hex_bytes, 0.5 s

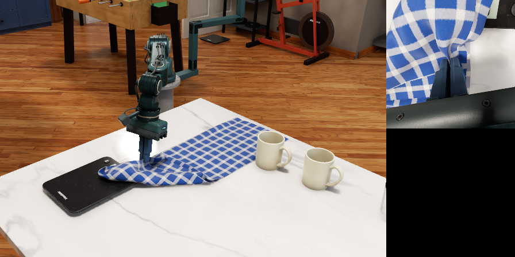R -126 664 1041, -8 98 -15, -86 1 51, 3. Camera 1613, 1 48 88, 100 -2 0

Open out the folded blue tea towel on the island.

7FD7FF7E87D98047F9FFF
